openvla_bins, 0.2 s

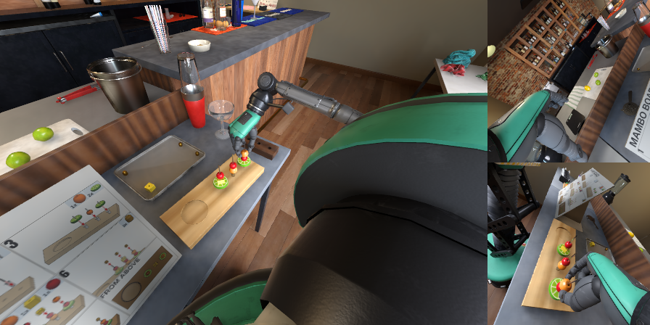R 1 -35 595, 2 71 70, -81 42 -40, 12, tips 16 28 124, 15 64 126, 6 44 65, -10 42 58, -21 41 52. L -516 134 -70, -34 49 81, 40 85 -34, 96, tips 15 12 123, 21 -106 124, 4 -106 125, -13 -107 122, -28 -104 102. Base. Head -43 46. Camera 508, 3 -67 -74

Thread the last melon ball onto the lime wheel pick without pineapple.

128 128 128 128 128 128 35 128 126 128 128 131 128 128 128 128 128 128 128 128 128 128 128 128 128 128 128 128 255 128 128 128 128 128 128 128 128 128 128 128 128 128 128 128 128 128 128 128 128
